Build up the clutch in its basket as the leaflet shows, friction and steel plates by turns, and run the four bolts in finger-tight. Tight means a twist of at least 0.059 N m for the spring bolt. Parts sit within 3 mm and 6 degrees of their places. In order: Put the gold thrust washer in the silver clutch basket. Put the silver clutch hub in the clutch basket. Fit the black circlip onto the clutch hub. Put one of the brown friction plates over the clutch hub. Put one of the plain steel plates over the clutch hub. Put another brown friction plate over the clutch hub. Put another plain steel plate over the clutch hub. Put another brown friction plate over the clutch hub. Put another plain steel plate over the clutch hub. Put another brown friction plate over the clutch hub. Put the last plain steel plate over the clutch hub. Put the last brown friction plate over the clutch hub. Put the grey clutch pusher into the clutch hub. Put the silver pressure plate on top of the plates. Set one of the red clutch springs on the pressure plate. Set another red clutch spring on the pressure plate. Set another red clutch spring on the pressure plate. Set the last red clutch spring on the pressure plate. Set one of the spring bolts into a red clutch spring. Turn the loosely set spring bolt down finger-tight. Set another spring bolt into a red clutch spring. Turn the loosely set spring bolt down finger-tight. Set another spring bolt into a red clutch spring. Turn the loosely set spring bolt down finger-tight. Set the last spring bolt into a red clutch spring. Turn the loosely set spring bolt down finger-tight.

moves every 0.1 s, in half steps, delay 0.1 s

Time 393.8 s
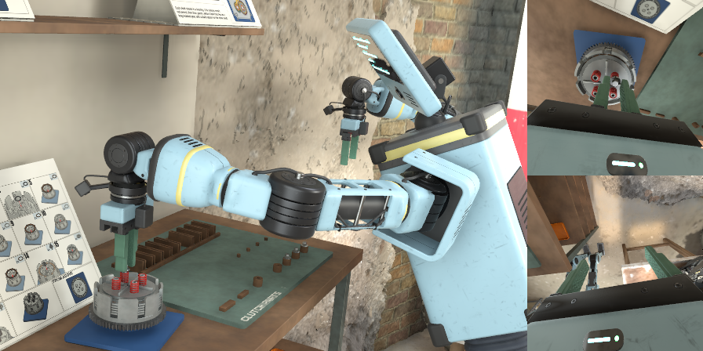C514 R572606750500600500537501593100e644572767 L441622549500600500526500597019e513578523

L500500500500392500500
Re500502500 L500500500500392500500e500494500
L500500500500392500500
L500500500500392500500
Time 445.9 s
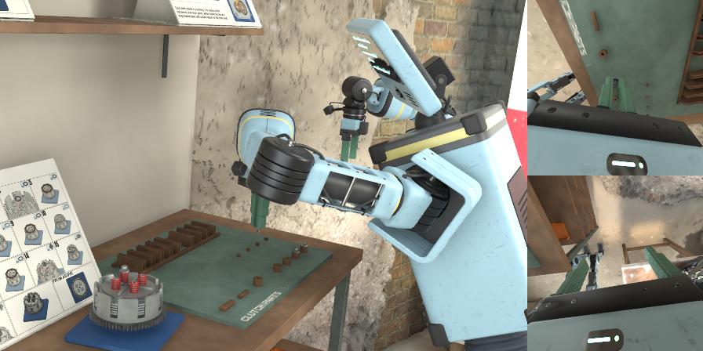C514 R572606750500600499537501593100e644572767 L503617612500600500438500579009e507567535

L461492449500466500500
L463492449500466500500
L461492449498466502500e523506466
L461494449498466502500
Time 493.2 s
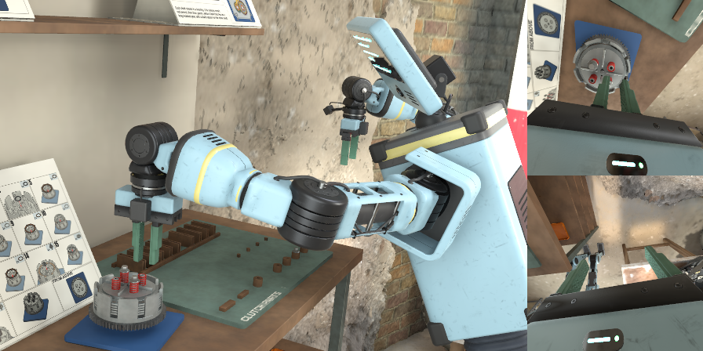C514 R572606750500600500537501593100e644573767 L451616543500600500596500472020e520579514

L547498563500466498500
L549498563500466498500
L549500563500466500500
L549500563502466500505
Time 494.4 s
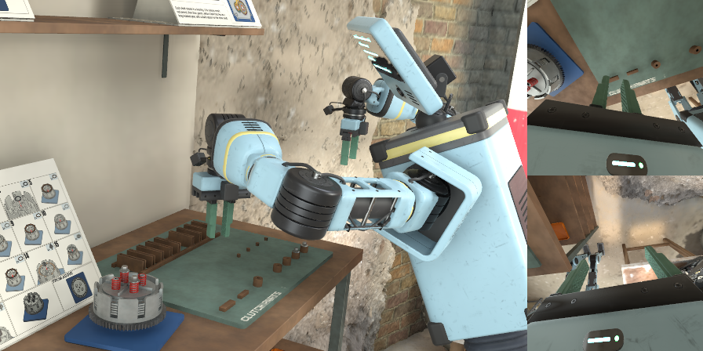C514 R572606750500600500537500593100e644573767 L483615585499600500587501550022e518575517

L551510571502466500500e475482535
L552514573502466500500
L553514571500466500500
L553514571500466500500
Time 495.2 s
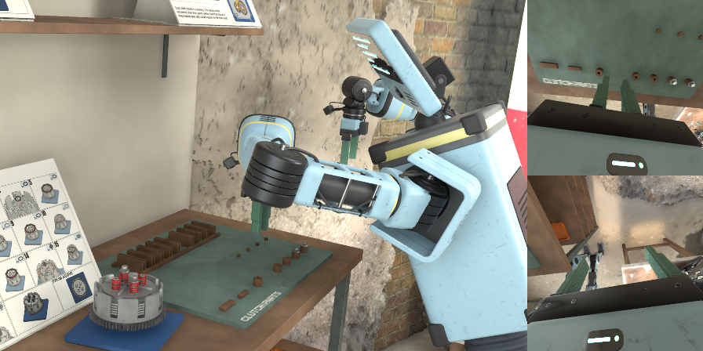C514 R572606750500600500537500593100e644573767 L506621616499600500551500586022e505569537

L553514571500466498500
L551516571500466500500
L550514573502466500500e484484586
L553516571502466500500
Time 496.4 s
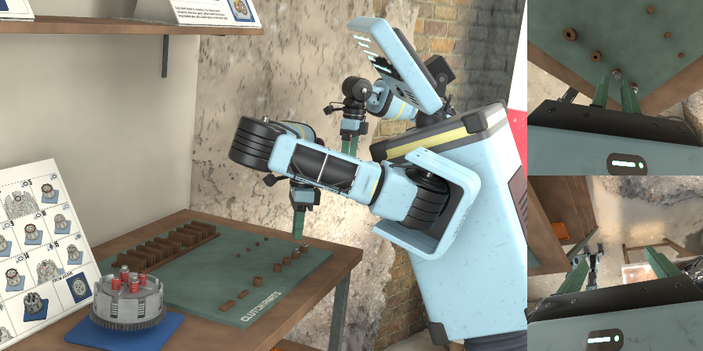C514 R572606750500600500537500593100e644573767 L529635649499600499496500600022e498565580

L502508504
L500504500500498500500
L500500500
hold
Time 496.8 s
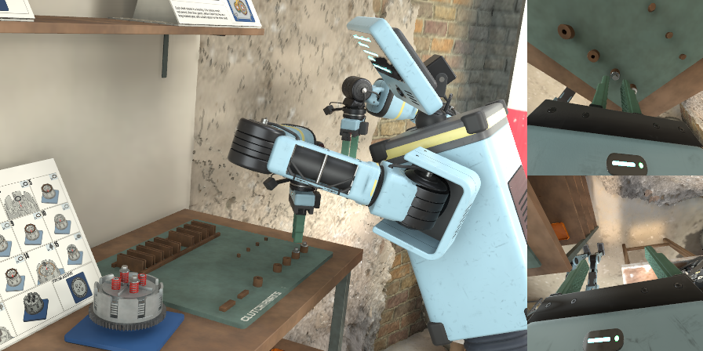C514 R572606750500600500537501593100e644573767 L529637650499600500494500600022e498566581

hold
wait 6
L500504500
L500508500
L500514500
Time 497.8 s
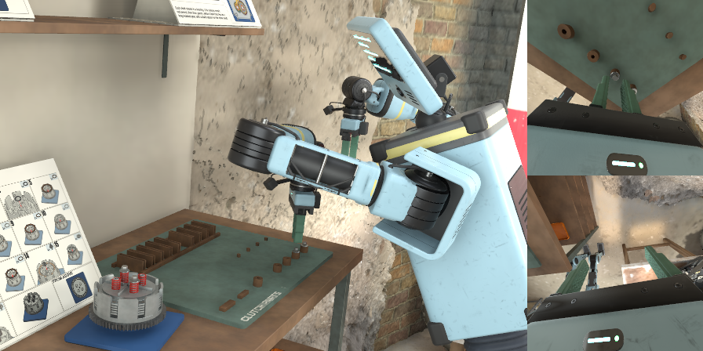C514 R572606750500600500537501593100e644573767 L529637650499600500494500600022e498566581

L500516500
L500516500
L500516500
L500514500
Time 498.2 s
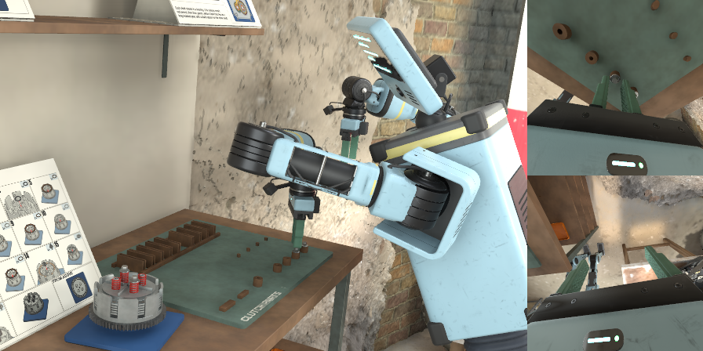C514 R572606750500600500537501593100e644573767 L529640650499600500494500600022e497568582

L502512500
L500510500
L500506500
hold
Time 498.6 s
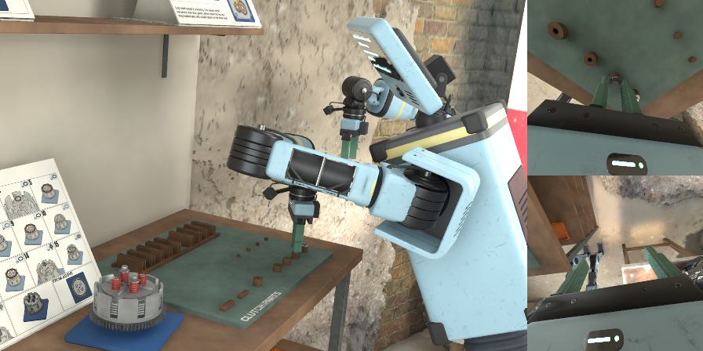C514 R572606750500600500537501593100e644573767 L529643650499600500494500600022e497570582

hold
L500500500
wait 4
L498502500500500500494
hold
L498502500
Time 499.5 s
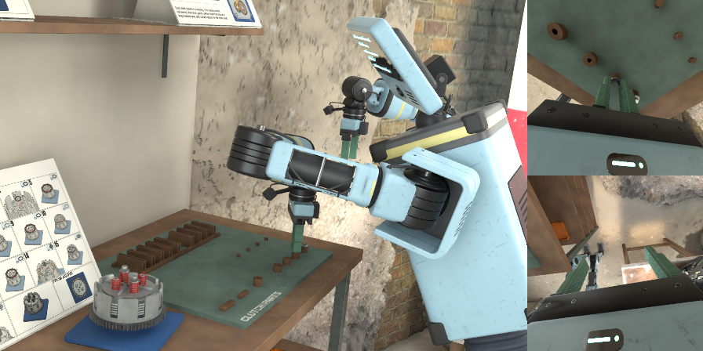C514 R572606750500600500537501593100e644573767 L529643650499600500494500600016e497570582

hold
hold
L500500500500500500484
hold
hold
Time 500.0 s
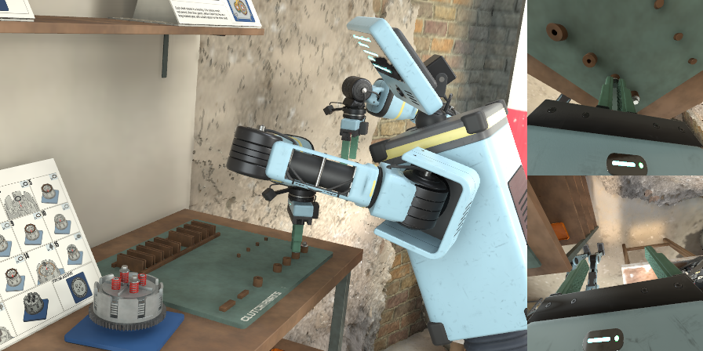C514 R572606750500600500537501593100e644573767 L529643650499600500494500600009e497570582

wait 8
L500498500
L500496498
L500492498
L500488500
L500482500
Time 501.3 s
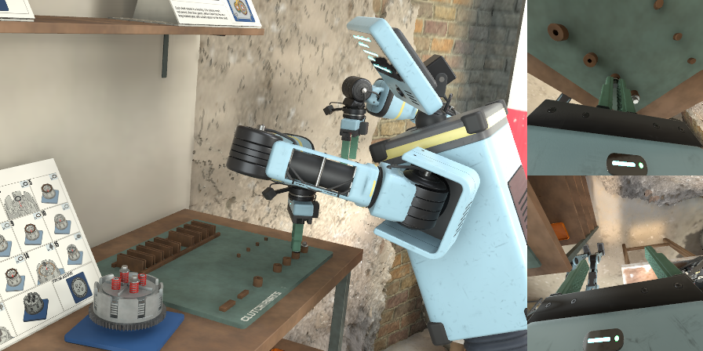C514 R572606750500600499537501593100e644573767 L529643650499600500494500600009e497570582

L500476500
L498472496500498498500
L494468490500494500500e504476482
L482462478500486500500
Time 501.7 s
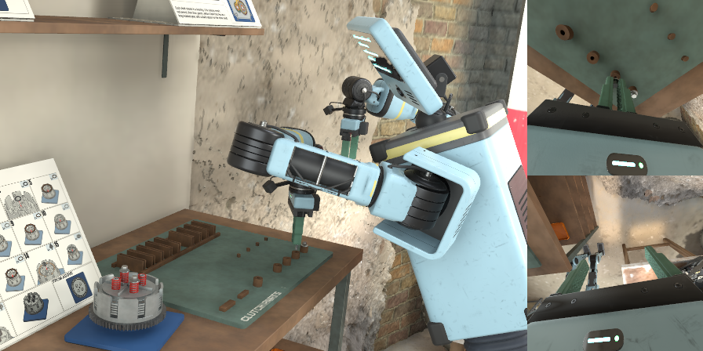C514 R572606750500600500537501593100e644573767 L529638650499600500494500600009e497567581

L473460463500478500500
L465456451500472500500
L459460443498468500500
L457458443500464500500
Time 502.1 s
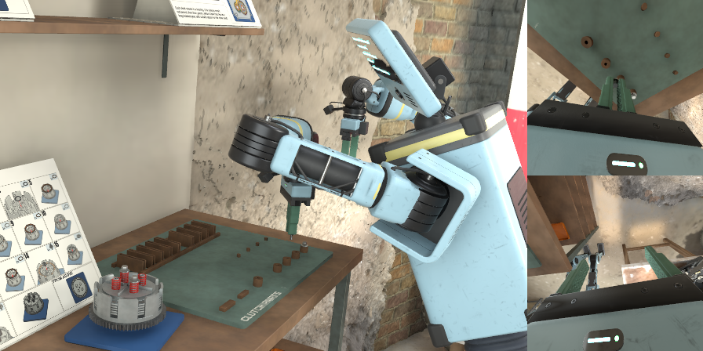C514 R572606750500600500537501593100e644574767 L524629642499600500478500598009e498563570

L455460443500464500500
L455464443498466500500e517490430
L455470445498466500500
L455478445500464500500
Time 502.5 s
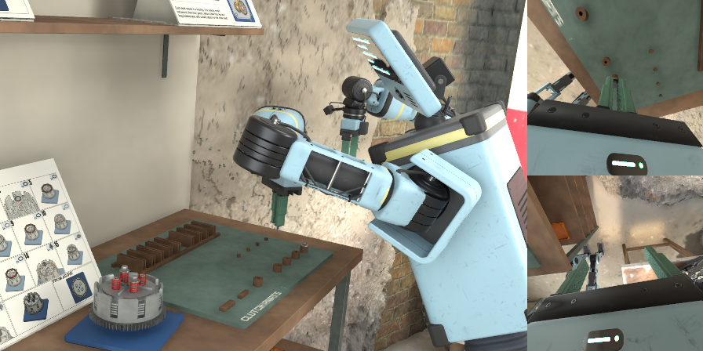C514 R572606750500600499537501593100e644574767 L514620630500600500454500589009e501561554

L453486443500464500500
L453490443498466500500
L453492445498466500500
L453494445500466500500e521510450
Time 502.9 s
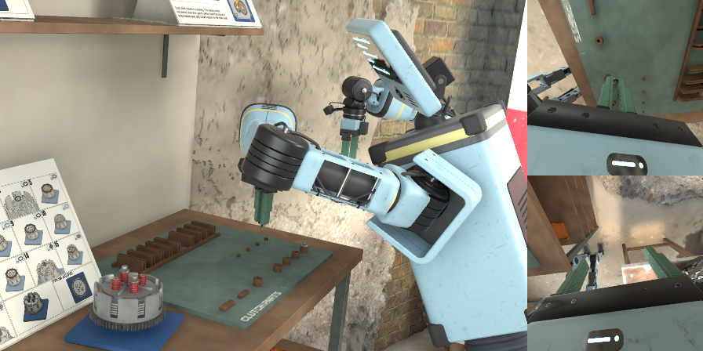C514 R572606750500600499537501593100e644574767 L504617617500600500432500573009e505563540

L453494443500464500500
L453492445500464500500
L453494445498464500500
L453492445498466502500
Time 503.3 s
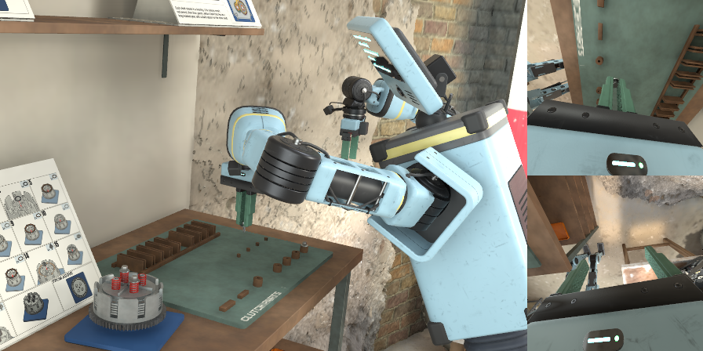C514 R572606750500600499537501593100e644573767 L495615607500600500417500555009e510566530

L453492443500466502500
L453492443500466500500
L453494445500466500500
L451496445500464500500
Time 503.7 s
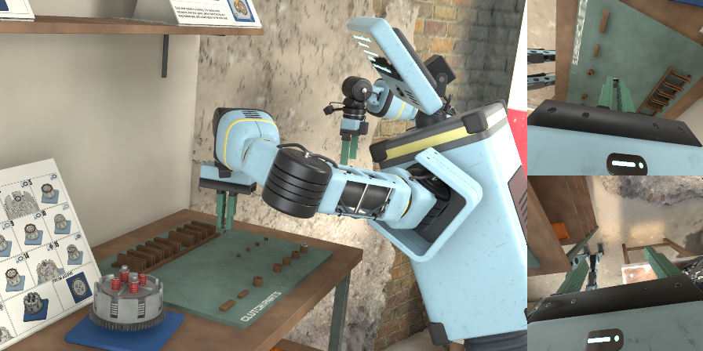C514 R572606750500600499537501593100e644573767 L484613593500600500404500529009e514569523

L451496445498464500500e514502482
L453496445498466500500
L453498447500466502500
L453500447500466502500
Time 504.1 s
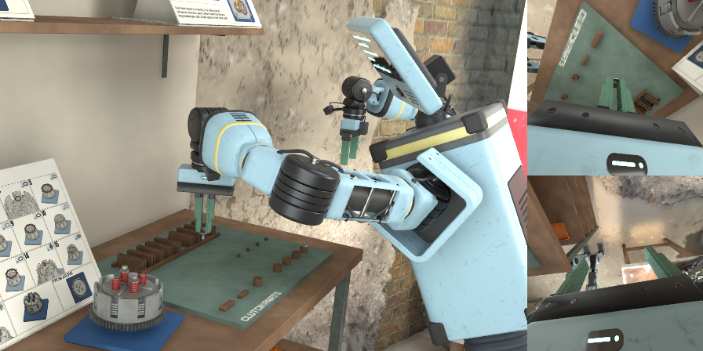C514 R572606750500600499537501593100e644573767 L473613581501600500400501502009e517571519

L453500447500464500500
L455500447500464500500
L455502447498466500500
L453500447498466500500
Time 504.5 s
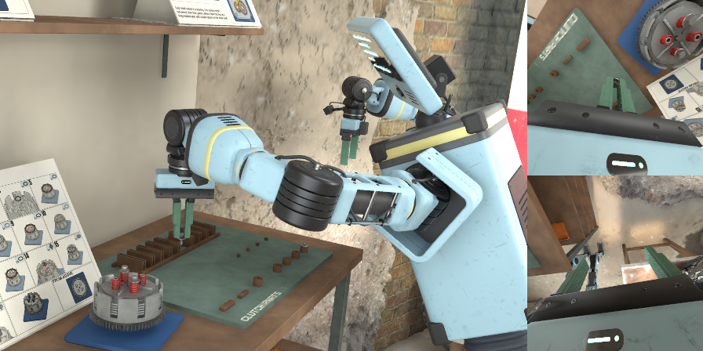C514 R572606750500600500537501593100e644573767 L463613569501600500403501476009e518572517

L453498447500464502500
L453500447500464502500
L455502445498466500500e494492510
L455500447498466500500
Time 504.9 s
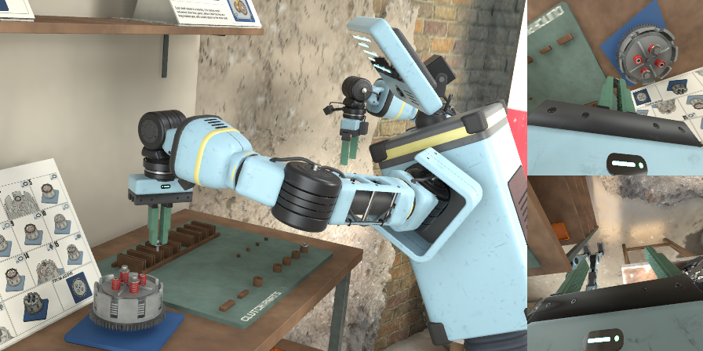C514 R572606750500600500537501593100e644573767 L453613558500600500413501451009e517573518

L457500449500466502500
L461504453500472502500
L465508457500476502500
L473512467498482500500
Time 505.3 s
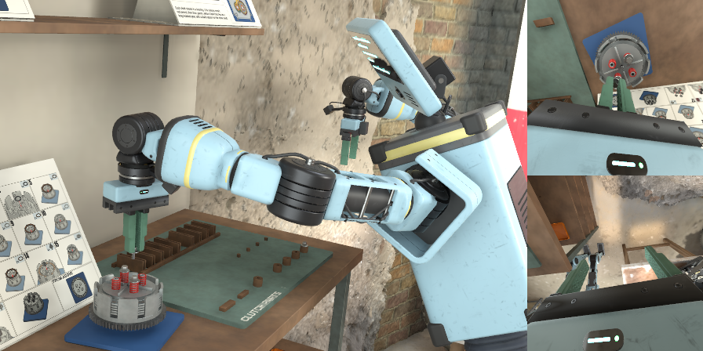C514 R572606750500600500537501593100e644573767 L444613547501600500427500432009e515571521

L481514476498488500500
L488516484500492500500
L494514490
L496510496
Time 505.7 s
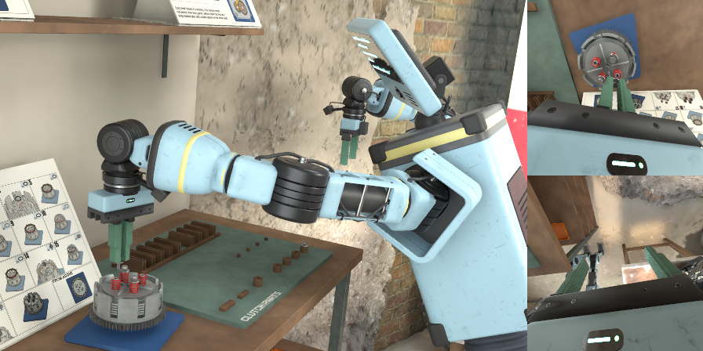C514 R572606750500600500537501593100e644573767 L439616541501600500435500424009e513572523

L498508500
hold
hold
hold
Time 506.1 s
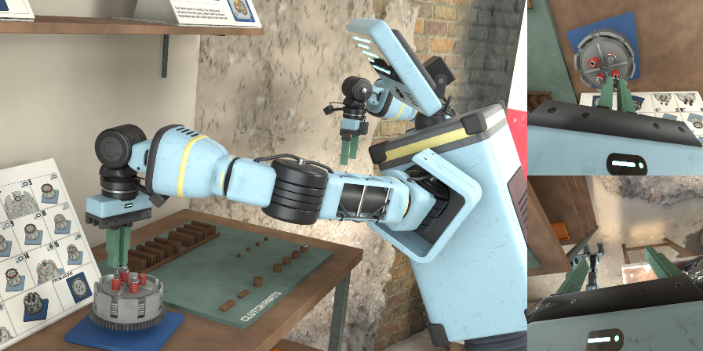C514 R572606750500600500537501593100e644573767 L439618541501600500435500424009e513572523

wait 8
L500502498
L500504498
L500506498
L500506500
L500506500
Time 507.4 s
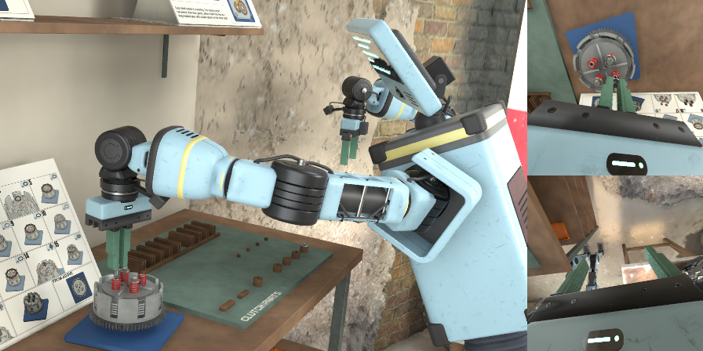C514 R572606750500600500537501593100e644573767 L439619540501600500435500424009e513573523

L500506500
hold
L500502500
hold
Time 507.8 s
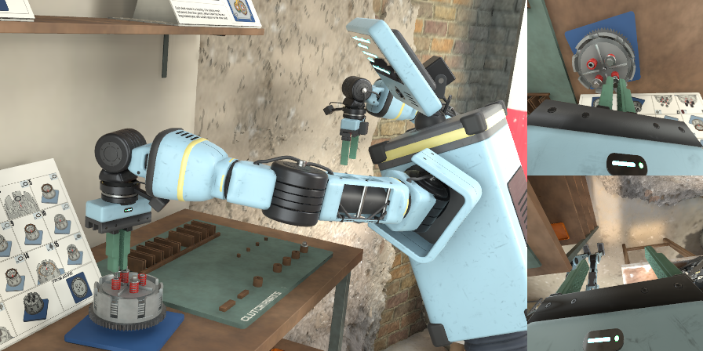C514 R572606750500600500537501593100e644573767 L439620540501600500435500424009e513573523

hold
hold
hold
hold
hold
hold
L500502500
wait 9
L500502500
hold
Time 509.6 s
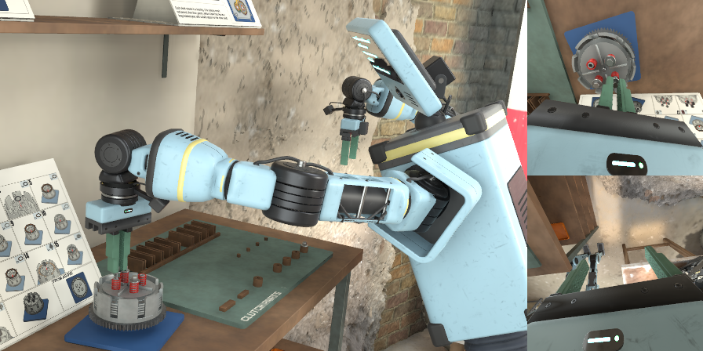C514 R572606750500600500537501593100e644573767 L439620540501600500435500424009e513573523

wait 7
L502502500
L502504500
L500504500
L500504500
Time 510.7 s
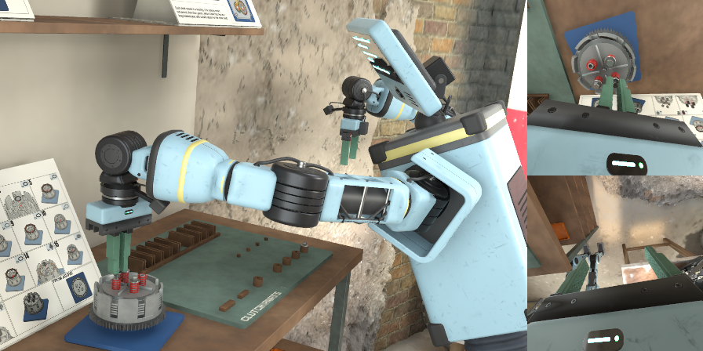C514 R572606750500600500537501593100e644573767 L439621540500600500435500424009e514574522

L500504500
hold
hold
hold
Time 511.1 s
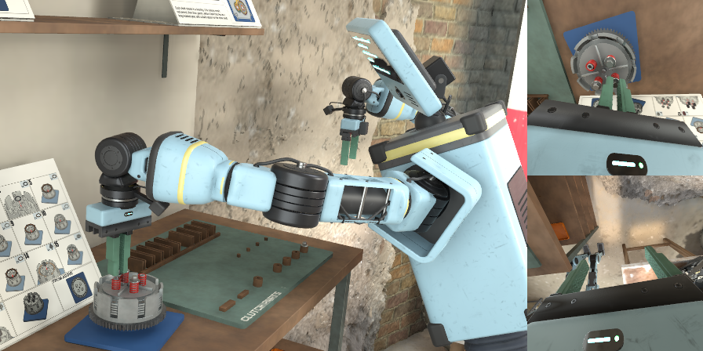C514 R572606750500600500537501593100e644573767 L439621540501600500435500424009e514574522

hold
L500502500
hold
L500502500
L500504500
L500504500
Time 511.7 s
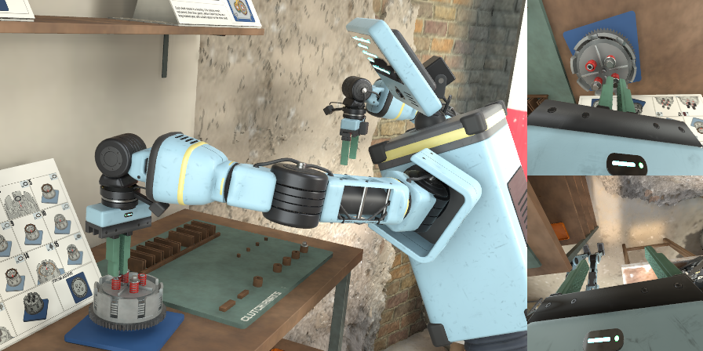C514 R572606750500600500537501593100e644573767 L439622540501600500435500424009e514574522

L500504500
L500506500
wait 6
L500506500
L500506500500502500500
L500506500500520500500
L500506500500544500500
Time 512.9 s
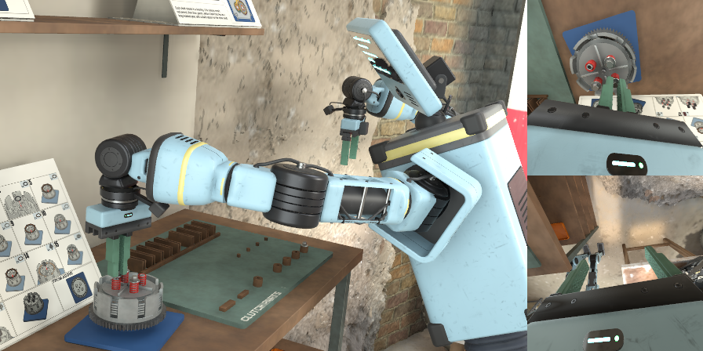C514 R572606750500600499537501593100e644573767 L439622540500600500434500424009e513574522

L500506500500570500500e500496500
L500506500500588500500
L500506502500598500500
L500506502500602498500
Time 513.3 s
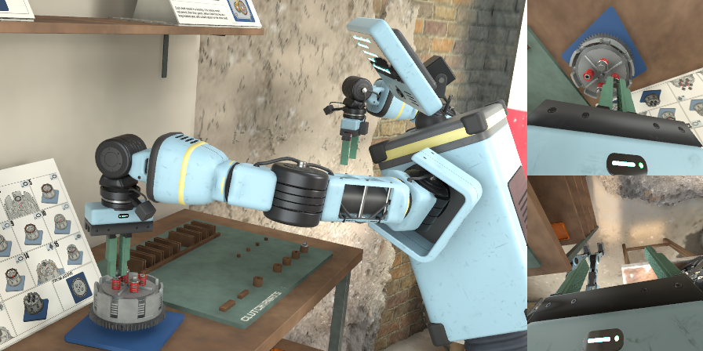C514 R572606750500600500537501593100e644573767 L439622540500600500407500462009e514574522

L502506502500602498500
L502506502500600500500
L502506500500600500500
L502506500500602498500e500496502
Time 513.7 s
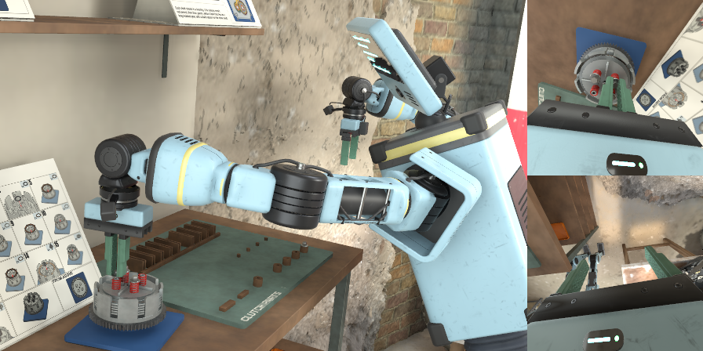C514 R572606750500600500537501593100e644573767 L438622540500600500404500526009e513574522

L504506500500602498500
L504506500500600500500
L504506500500602498500
L504506500498602498500
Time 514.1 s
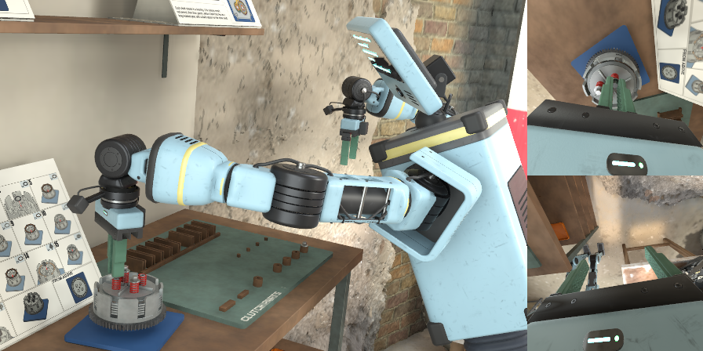C514 R572606750500600499537501593100e644573767 L438622540499600500455499589009e514574522

L504506500498600498500
L504506498500600498500
L504506498500602498500e502498500
L504504498500602498500
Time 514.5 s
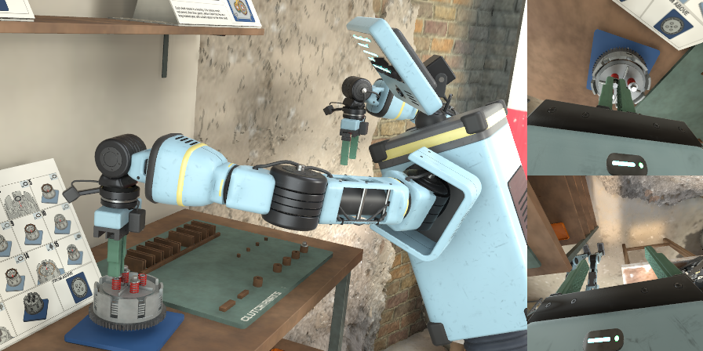C514 R572606750500600499537501593100e644573767 L438622540499600500527500596009e513575522

L504504498498600498500
L504504496498600498500
L504504496500600498500
L502504496500600498500
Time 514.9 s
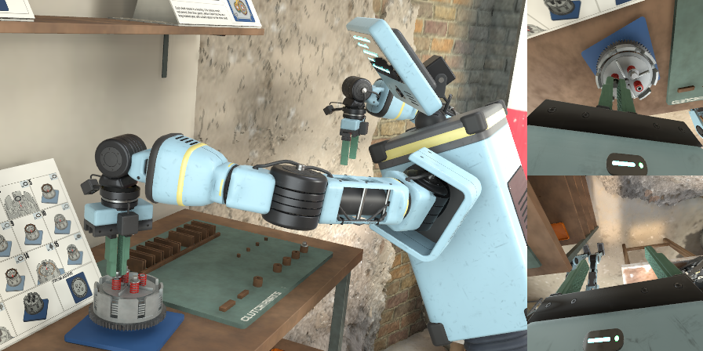C514 R572606750500600499537501593100e644573767 L438622541499600500585500552009e513575522

L502504496500600500500e500498500
L502504496498600500500
L502504496498600500500
L502504496498600500500
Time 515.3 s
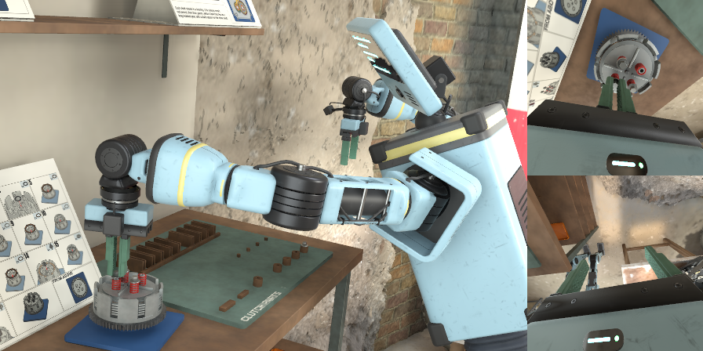C514 R572606750500600499537501593100e644573767 L439622541500600501598501480009e513575522

L500504496500602500500
L500504496498602498500
L500504496498600500500e498496502
L500504498498598500500
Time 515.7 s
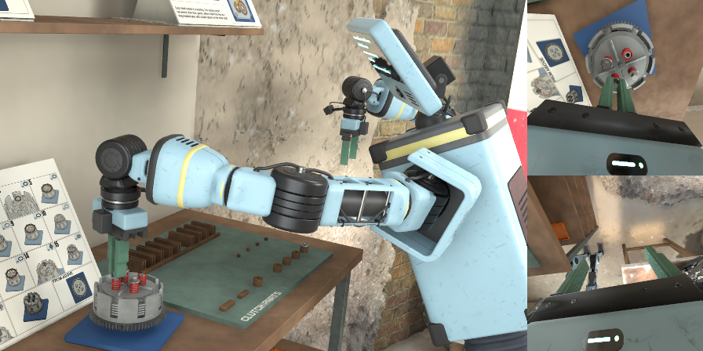C514 R572606750500600500537501593100e644573767 L439622541500600501559501419009e513576522

L500504498500580500500
L500504498500558500500
L500504498500532500500
hold
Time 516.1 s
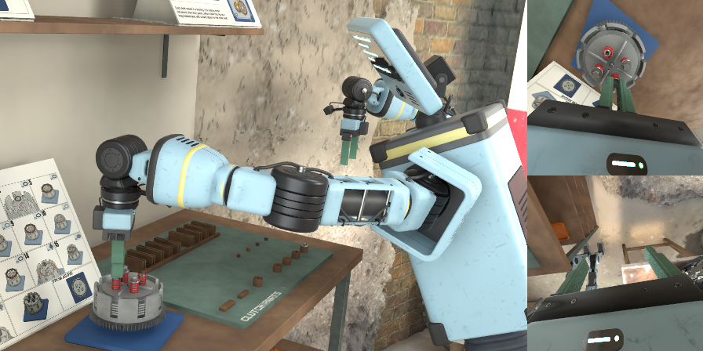C514 R572606750500600499537501593100e644573767 L439622540500600501504501400009e514575522

hold
L498502498500500498514
L498502498500496498510
L500500500500478500500
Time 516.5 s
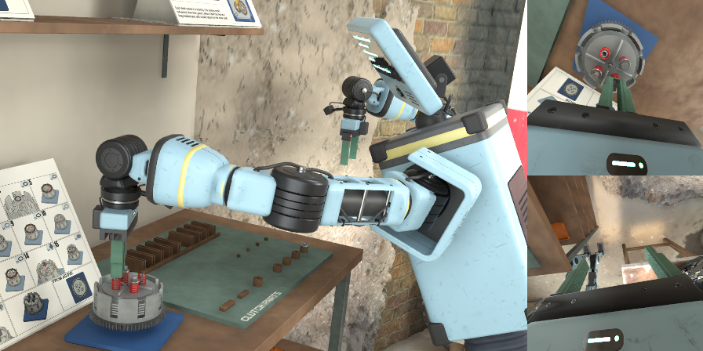C514 R572606750500600499537501593100e644573767 L439622540500600500499500400016e513575522

L500498500498454500500
L500498500500426500500
L500500502500404500500e500494502
L500500500500394500500
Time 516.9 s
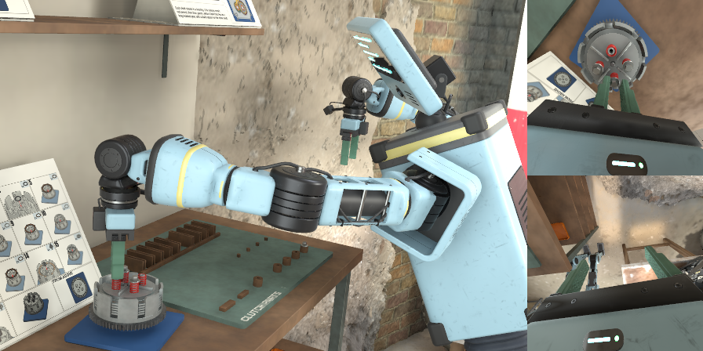C514 R572606750500600500537501593100e644573767 L439622540501600500532500405019e513576522

L500498500500392500500
L500500500500392500500
L500500500500394500500
L500500500500392500500
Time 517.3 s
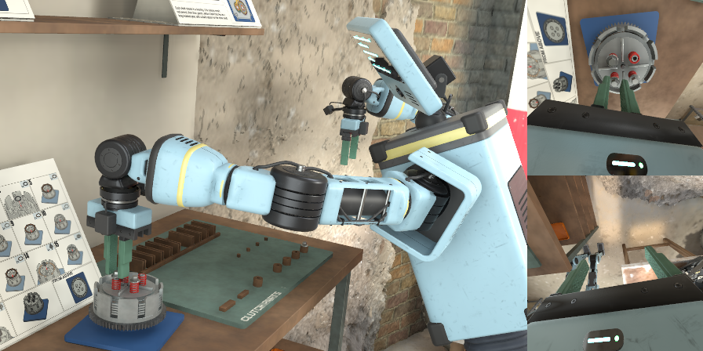C514 R572606750500600500537501593100e644573767 L439622540500600500585500448019e513575522

L500502500500392500500e502494500
L500500500500392500500
L500498500500392500500
L500502500500392500500
